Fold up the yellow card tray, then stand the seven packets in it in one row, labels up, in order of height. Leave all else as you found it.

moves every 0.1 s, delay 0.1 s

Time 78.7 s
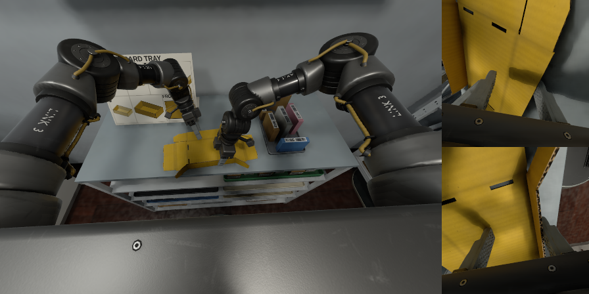C558 R496643326474597496513499401066e569549336 L474641352534583456489550586056e426550329 E497558

R500505500 L500500499
R500505500
R500506500 L501500498
R500507500500500500500
R500507500
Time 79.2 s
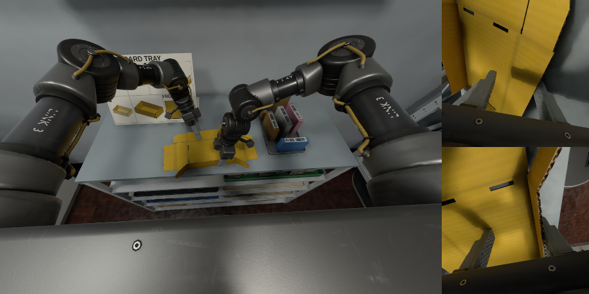C558 R496645326474597497513500401066e569551336 L474641352534583456489550586057e425550329 E497558

R500508500
R500509500 L501498499
R500510500 L501498499
hold
hold
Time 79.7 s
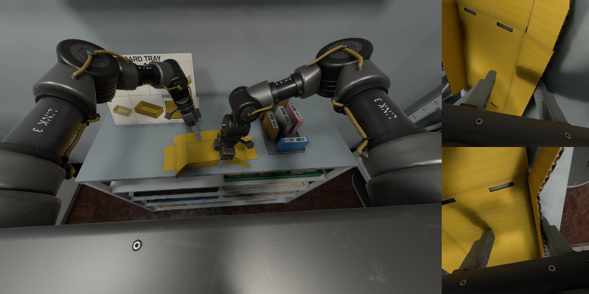C558 R496646326474597498513501401066e569552336 L474641352533583456488550586057e425550330 E497558

hold
hold
R500508500 L500497498500498500500
R500509500 L500495495500497500500
L500493494
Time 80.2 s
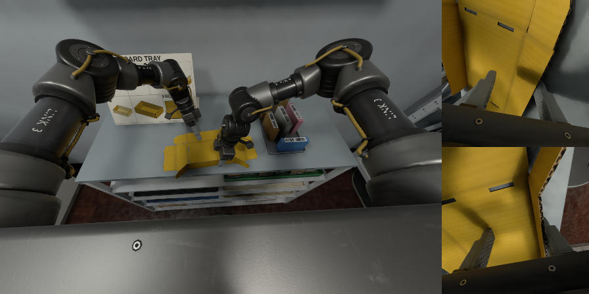C558 R496646326474596498513502401066e568552336 L474641351534584457487550586057e422550329 E497558

R500510500e498505500 L500492493499499499500
L501492493
L501493492
L501494492
L501494491
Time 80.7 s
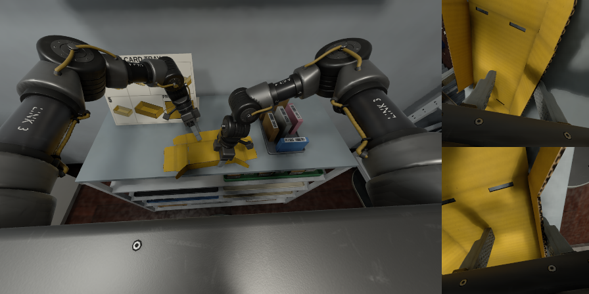C558 R496646326474596499513502401066e568552337 L474638349535584458486549586057e419548329 E497558

L501495490500500500500
L500496490501500500500
L500497490502500500500e488492497
L501498489503500501500
L501499488504500501500
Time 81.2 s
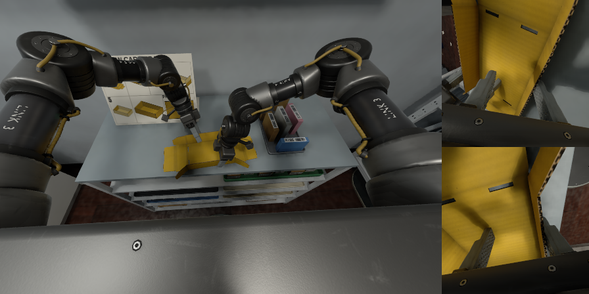C558 R496646326474596499513502401066e568552336 L475635345535585460486547587057e414545328 E497558

L501500488504500501500
L501501489503500501500
L501502489503500501500
L501504489503500501500
L502505490503500501500
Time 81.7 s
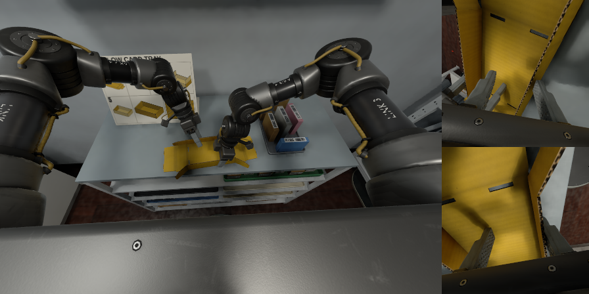C558 R496646326474596499513502401066e568552337 L476636340533589468485539591057e408544327 E497558

L502506491503500500500
L501506492502501500500
L501506493
L501507494499500500500
L501507494
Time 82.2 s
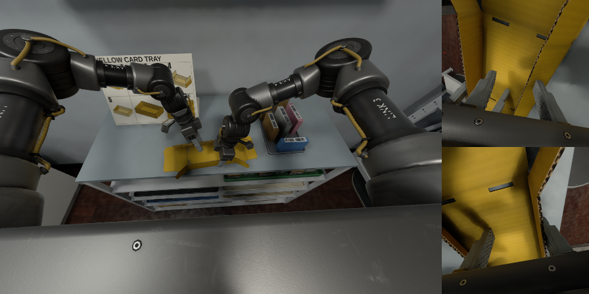C558 R496646326474597499513502401066e568552337 L476638336532591473485533593057e406545326 E497558

L501508494
L501508494
L501509494
hold
hold
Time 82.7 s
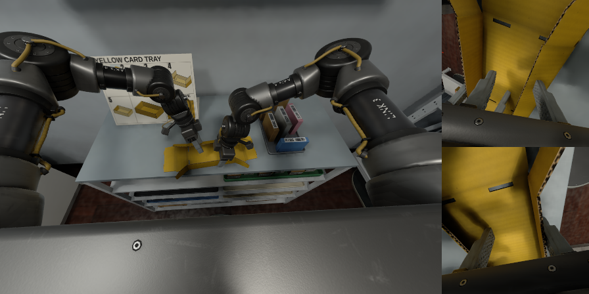C558 R496646326474597499513502401066e568552337 L477638336533591475484532594057e405545326 E497558

hold
hold
hold
hold
hold
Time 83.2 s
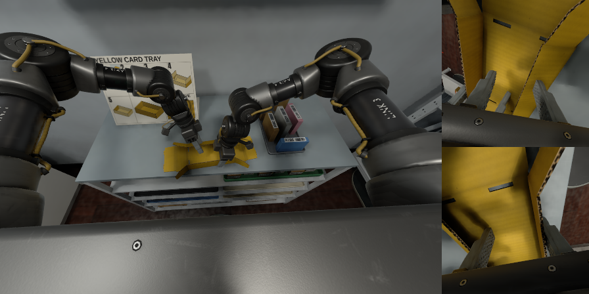C558 R496646326474597499513502401066e568552337 L477639335533591475484532594057e405545326 E497558

hold
hold
hold
hold
hold
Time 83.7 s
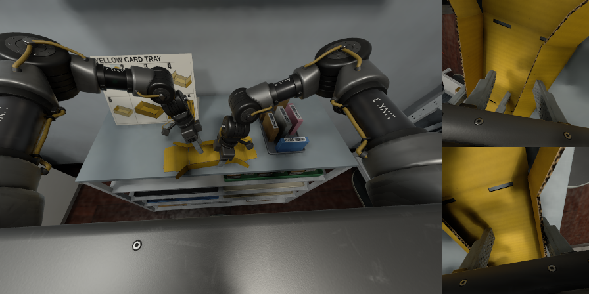C558 R496646326474596499513502401066e568552337 L477639335533591475484532593057e405545326 E497558

hold
hold
hold
hold
hold
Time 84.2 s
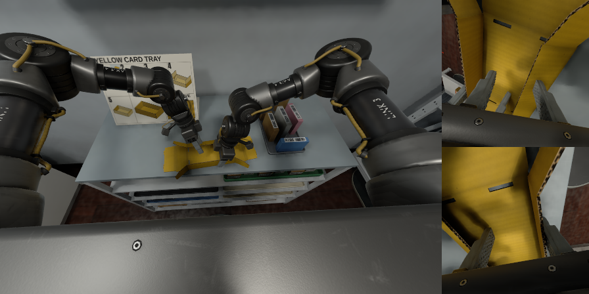C558 R496646326474597499513502401066e568552337 L477639335533591475484532593057e405546326 E497558

hold
hold
L500502498498500500500
L499499501499500500500
L498497505502500500500
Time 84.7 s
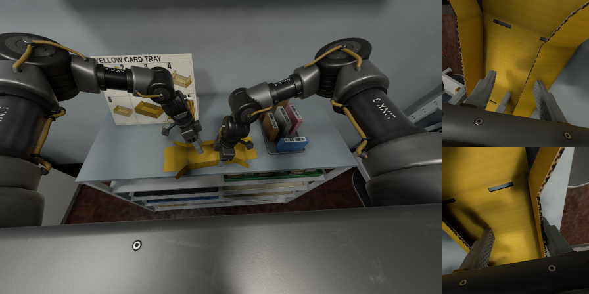C558 R496646326474596499513502401066e568552337 L477639335532591475484532593057e405545326 E497558

L497496508504500501500
L497496511506500501500
L496498513506500502492
L496501515506499501500
L495505515505499501500
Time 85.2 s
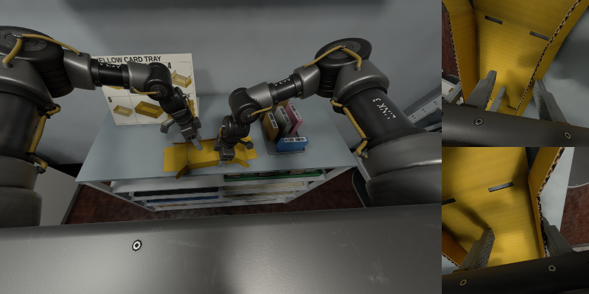C558 R496646326474596499513502401066e568552337 L476636339531593483484523596056e405543326 E497558

L495507514504500501500
L495507514505500501492
L496508512506500501500
L496511509506500501500
L497512507507500501500
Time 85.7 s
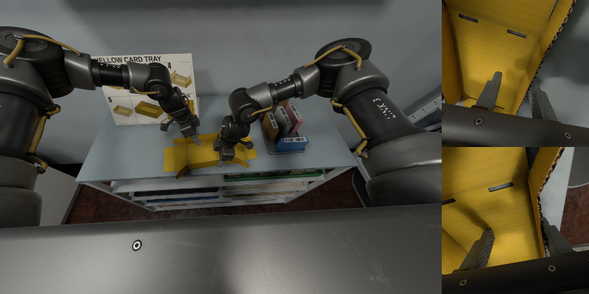C558 R496646326474596499513502401066e568552337 L473639345530595492483514598040e404543326 E497558

L497512507507500501496
L497510505506500501500
L498508503504500501500e501500500
L499507501504500501500
L500506501503500501500
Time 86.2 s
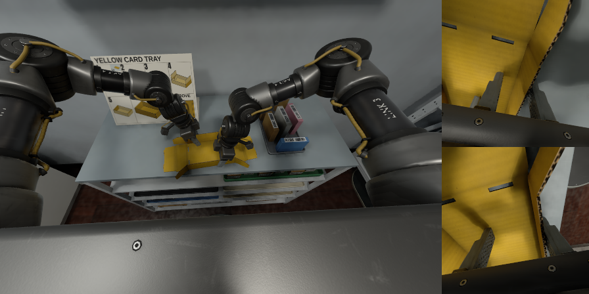C558 R496646326474597499513502401066e568551337 L472643348528596502483502598036e404545326 E497558

L500504502502500500500
hold
hold
L499501502500500500464
hold
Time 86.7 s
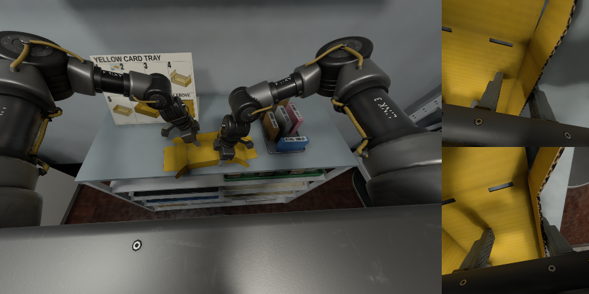C558 R496645326474596499513502401066e568551337 L472644348527596505483500599036e404545326 E497558

hold
L500502501
hold
hold
hold
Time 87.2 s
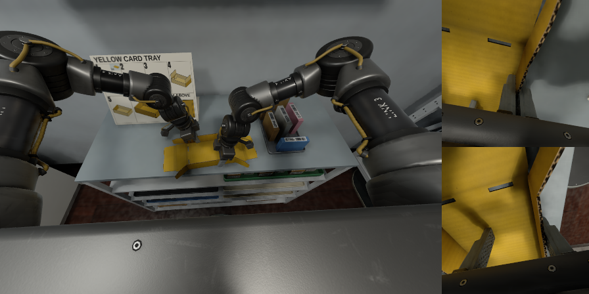C558 R496645326474596499513502401066e568551337 L472644348527596506483499599002e404545326 E497558

L500504500
L500506500
L500507500
L500509500
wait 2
R501505500
R501500499
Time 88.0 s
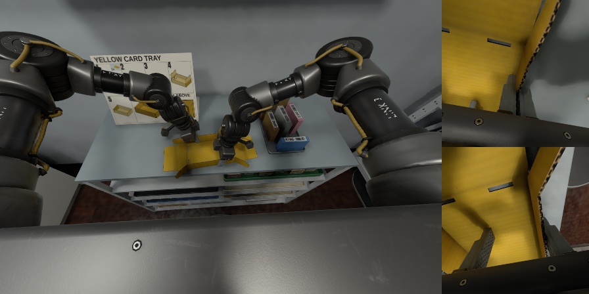C558 R496646327474596499513503401066e568551337 L472644348527596506483499599002e404545326 E497558

R501495498
R501491498
R502486498
R503483498
R504482499e504482499
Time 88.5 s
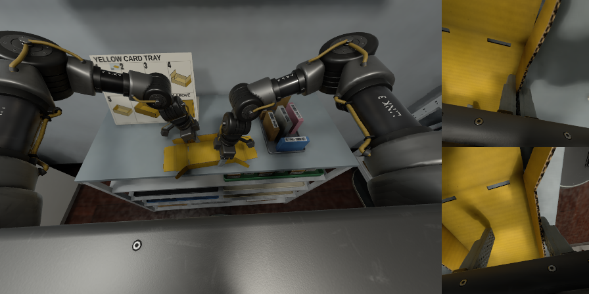C558 R497641325474597497513500401066e570547337 L472644348527596505483499599002e404545326 E497558

R504483499
R503483499
R504484498500499500460
R506489498501492499460
R508496496502485498460
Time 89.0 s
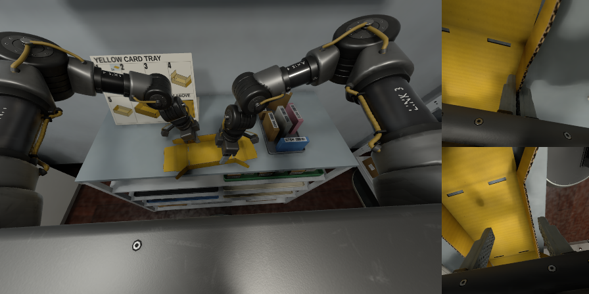C558 R499632324474597497514501401055e572540336 L472644348527596505483499599002e404545326 E497558

R508500495502482498460
R508500496502481498467
R509499496502481498500
R509499495503481498500
R508499495503481498500e497490499
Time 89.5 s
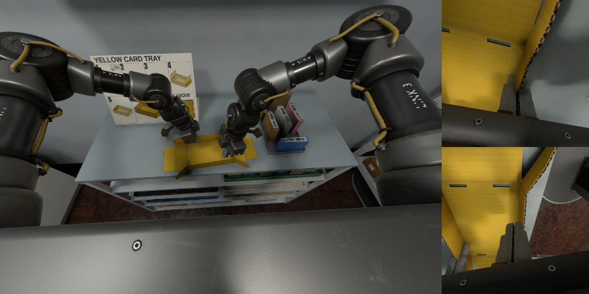C558 R503631321479598494545504411000e572538335 L472644348527596505483499599002e404545325 E497558

R508499496503481498500
R508499496502481498500
R509500496502481497500
R509500496503481497500
R509499496503481498500
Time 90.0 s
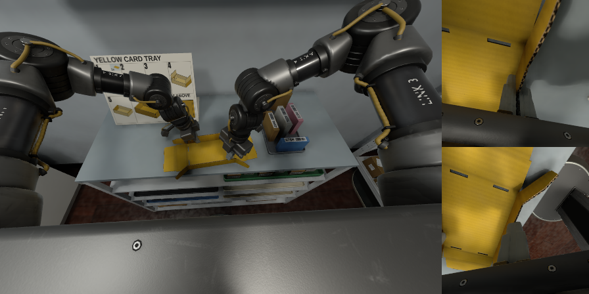C558 R507631318485599492569505428000e571534335 L472644348527596505483499599002e404545325 E497558

R508500496503482498500
R507501496502482498500
R505502495502481498500
R505502495502481498500e491494499
R506502496503481498500
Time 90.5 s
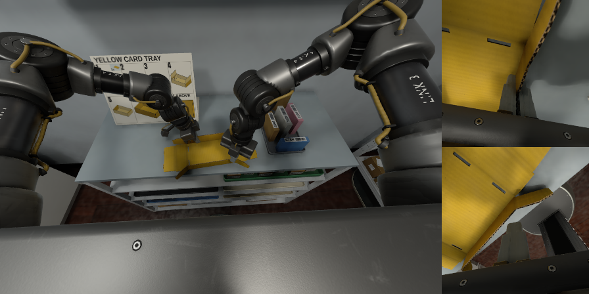C558 R511631315491599493591505458000e568531335 L472644348528596505483499599002e404545325 E497558

R506502496503481498500
R506502496503481498500
R506502496502481498500
R505502496502482498500
R505502496503482498500
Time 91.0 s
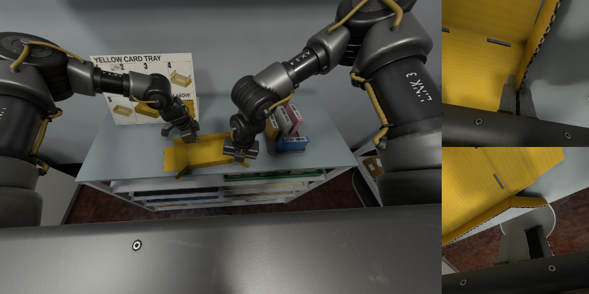C558 R514631312496600496600503491000e564530334 L472644348528596505483499599002e404545325 E497558

R505502496503481498500
R505503496503482498500
R503509499502489498500
R501516500
R500521502e495516503
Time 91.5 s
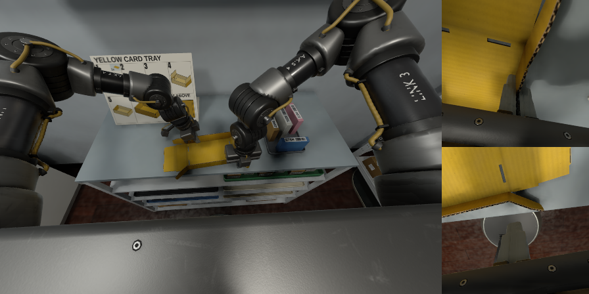C558 R516634310500600501598500517000e560532335 L472644348528596505483499599002e404545326 E497558

R500522502499500500500
R500521502
R500520502
R500513502
hold
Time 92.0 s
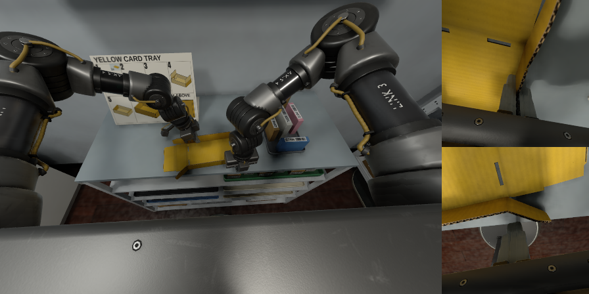C558 R516643311500600500598500518000e559539336 L472644348528596505483499599002e404545325 E497558

R500501501
hold
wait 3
R500501503
hold
hold
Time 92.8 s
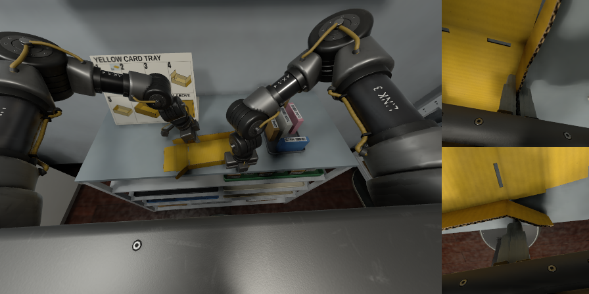C558 R516645311500600500598500517000e560541336 L472644348528596505483499599002e404545325 E497558

hold
R506500504
R512500507
R515500511
R514500513
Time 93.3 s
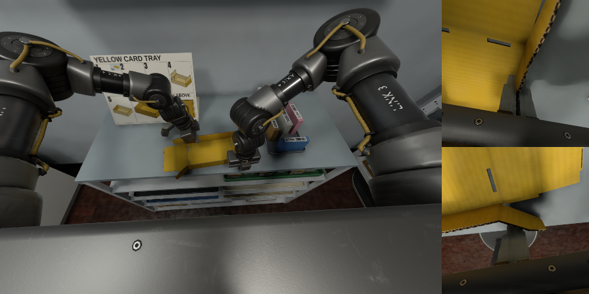C558 R520644313500600500598500517000e564540336 L472644348528596505483499599002e404545325 E497558

R511500516
R508501518
R505501518
R503501517
R501500515e503496499
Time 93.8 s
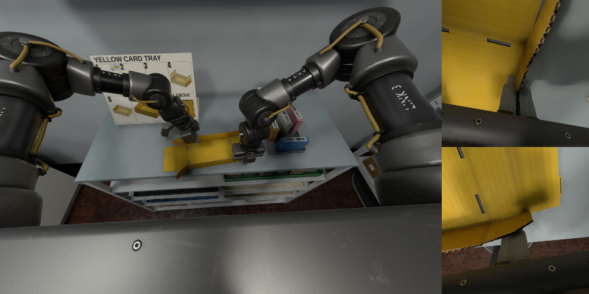C558 R523644321500600500598500518000e571540336 L472644348528596505483499599002e404545325 E497558

R500500514
R498501514
R496501515
R493501514
R491500513
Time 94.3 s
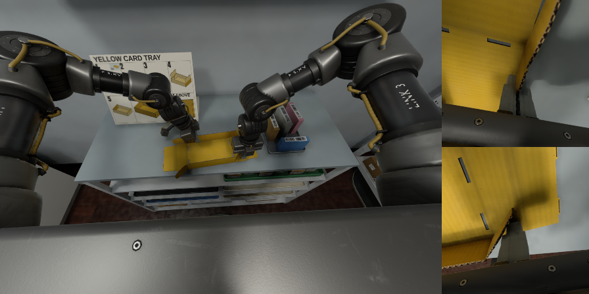C558 R522644328500600500598500517000e571538336 L472644348528596505483499599002e403545325 E497558

R488500512
R485501511
R484501508
R484501505
R485501503
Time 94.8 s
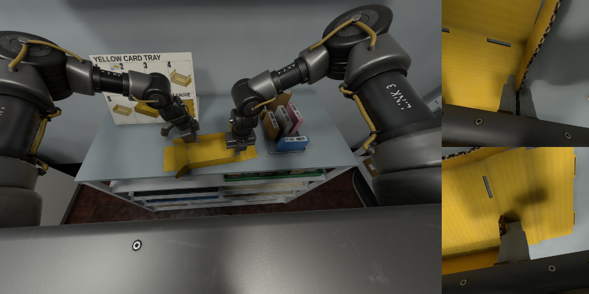C558 R516644332500600500598500517000e566539336 L472644348528596505483499599002e404545325 E497558

R484501501
R484501498
R485501496
R487500494
R489500493e487498499
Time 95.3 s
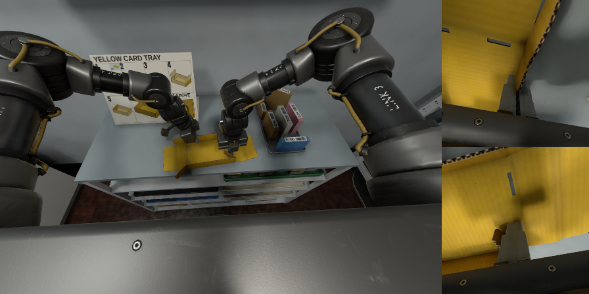C558 R508644330500600500598500517000e558540336 L472644348528596505483499599002e404545325 E497558

R491500492
R493500492
R495501493
R496501495
R498501497
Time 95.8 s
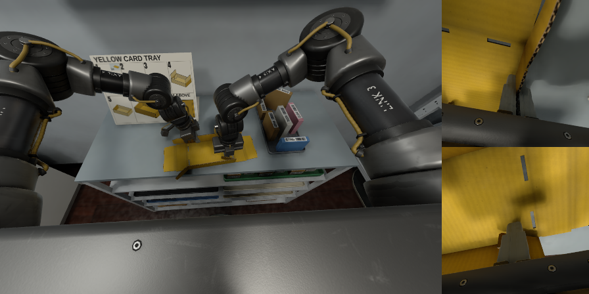C558 R505644326500600500598500517000e554540336 L472644348528596505483499599002e404545325 E497558

hold
hold
hold
R502500505
R505500509
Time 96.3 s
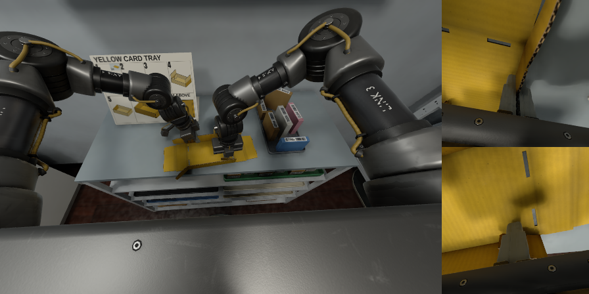C558 R505644326500600500598500517000e554540336 L472644348528596505483499599002e404545325 E497558

R507501511
R507501510
R508501509
R509500508
R510501507
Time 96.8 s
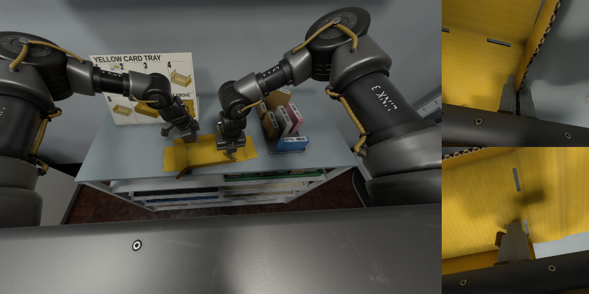C558 R508644330500600500598500517000e558540336 L472644348528596505483499599002e404545325 E497558

R511501506
R514500504
R516498502
R518496500
R517495499
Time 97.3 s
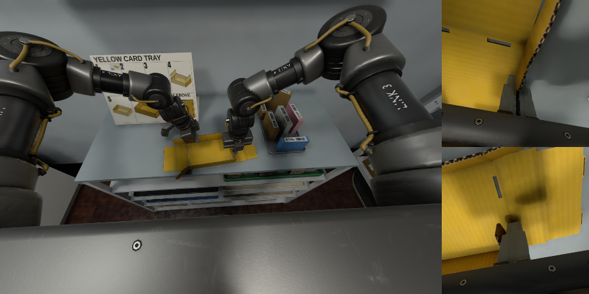C558 R516643332500600500598500517000e565539336 L472644348528596505483499599002e404545325 E497558

R513491502
R507488506
R504486509
R504486510e505485497
R503486517500500500500
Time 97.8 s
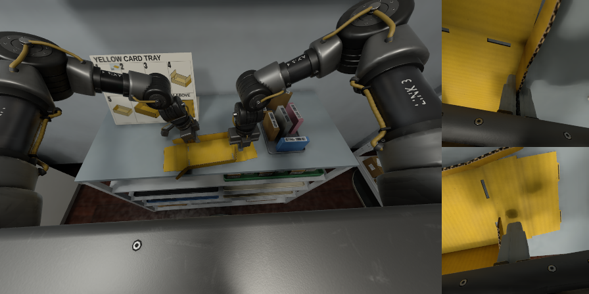C558 R520638333500600500598500517000e570535335 L472644348528596505483499599002e404545325 E497558

R501488523
R499489526
R498490526
R496493528
R494497531
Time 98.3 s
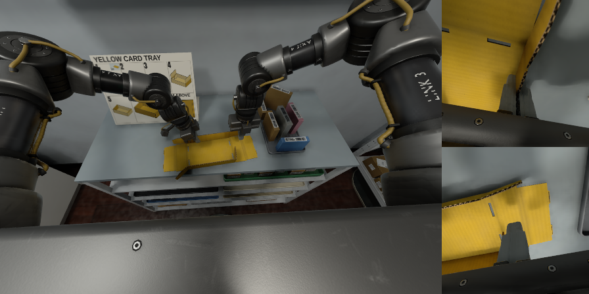C558 R519631346500600500598500517000e570529334 L472644348528596505483499599002e404545325 E497558

R493500533
R492501531
R491503526
R490505520
R491506517
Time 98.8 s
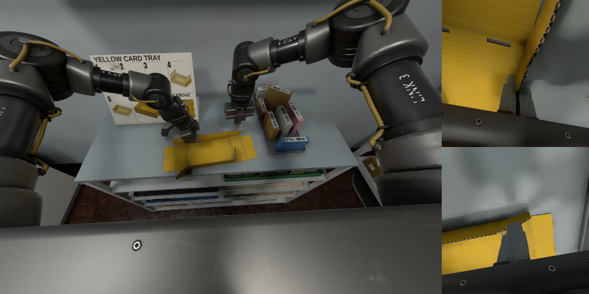C558 R516632359500600500598500517000e565531335 L472644348528596505483499599002e404545325 E497558

R491507515
R494511510
R497516504e493508501
R500518502
R501519501
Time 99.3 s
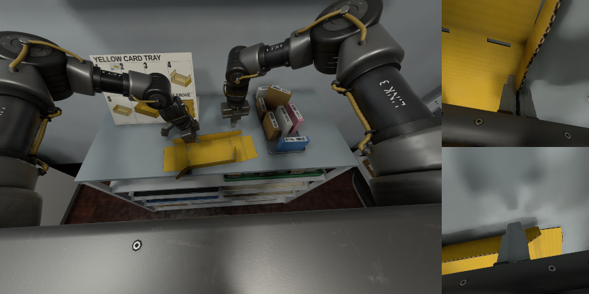C558 R513638363500600500598500517000e558536336 L472644348528596505483499599002e404545325 E497558

R500519501
R500518500
R500512501
hold
hold
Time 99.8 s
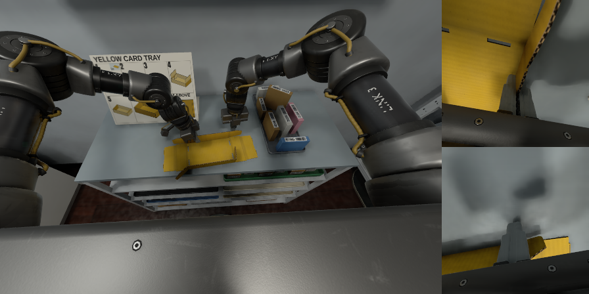C558 R513644363500600500598500517000e557541336 L472644348528596505483499599002e404545325 E497558

hold
R505499496
R511499490
R512499487
R509500488
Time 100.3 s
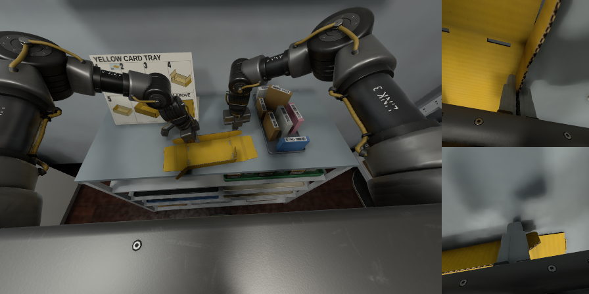C558 R516644360500600500598500517000e562540336 L472644348528596505483499599002e404545325 E497558

R506501489
R505501489
R503501487
R501501486
R498501485
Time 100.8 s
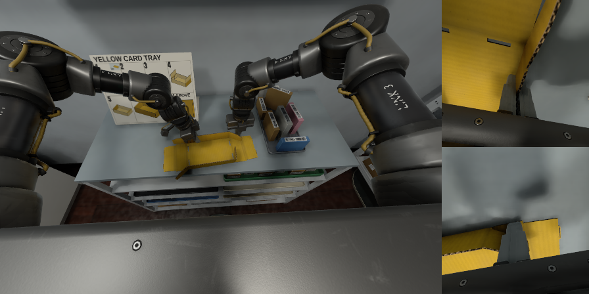C558 R518644353500600500598500517000e566539336 L472644348528596505483499599002e404545325 E497558

R496501486
R493501486
R490501487
R487500489
R486500491
